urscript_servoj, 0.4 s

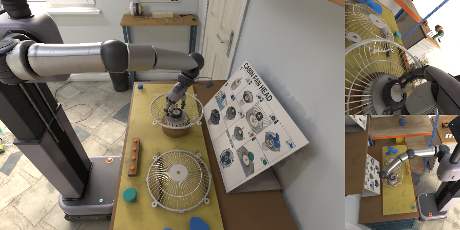R joints 95 4 52 44 118 106 -7, 535 -99 112, 0 1 -100, -78 -63 0, 57, tips 12 4 105, 20 73 105, 5 75 105, -8 34 55. Torso joints 846. Base. Camera 484 -657 630, 4 72 -69, 100 -5 1
servoj([1.6661, 0.0683, 0.9058, 0.7637, 2.0676, 1.8479, -0.1234])
rq_move(75)
set_thumb([0.012, 0.004, 0.105])
set_index([0.020, 0.073, 0.105])
set_middle([0.005, 0.075, 0.105])
set_ring([-0.008, 0.034, 0.055])
set_torso([0.846])
set_base([0.000, 0.000, 0.0000])

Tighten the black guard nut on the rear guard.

servoj([1.8832, 0.1955, 0.8218, 1.3957, 1.6578, 1.5126, -0.6000])
set_thumb([0.012, 0.005, 0.105])
set_index([0.020, 0.074, 0.105])
set_middle([0.005, 0.075, 0.106])
